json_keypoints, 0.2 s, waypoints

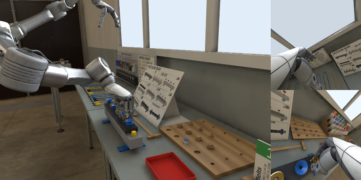R 477 -523 99, 0 0 -100, 48 -88 0, 11, tips 15 32 134, 16 71 136, 7 47 78, -11 44 70. L 674 -30 506, 0 0 -100, -100 0 0, 104, tips 9 10 133, 25 -112 135, 6 -113 135, -11 -113 131. Camera 85 -1242 415, 51 82 -24, 84 -54 -5
{"right": {"points": [477.4, -522.9, 218.7, 469.5, -509.7, 98.7, 484.4, -537.0, 98.7], "thumb": [15.4, 31.5, 134.0], "index": [16.2, 70.6, 135.7], "middle": [7.2, 47.2, 78.2], "ring": [-10.9, 43.8, 69.7]}, "left": {"points": [674.2, -29.9, 625.6, 612.1, -29.7, 505.7, 735.8, -29.7, 505.5], "thumb": [8.8, 9.9, 133.1], "index": [24.9, -112.5, 134.8], "middle": [6.5, -112.6, 135.3], "ring": [-11.4, -113.2, 131.3]}}

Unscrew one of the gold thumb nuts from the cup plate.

{"right": {"points": [476.9, -522.0, 218.7, 469.8, -514.9, 98.7, 482.8, -530.1, 98.7], "thumb": [16.5, 42.7, 131.0], "index": [18.2, 58.0, 131.7], "middle": [7.2, 47.3, 74.1], "ring": [-10.9, 43.8, 65.6]}, "left": {"points": [674.0, -29.4, 625.6, 612.1, -29.4, 505.7, 735.8, -29.4, 505.6]}}
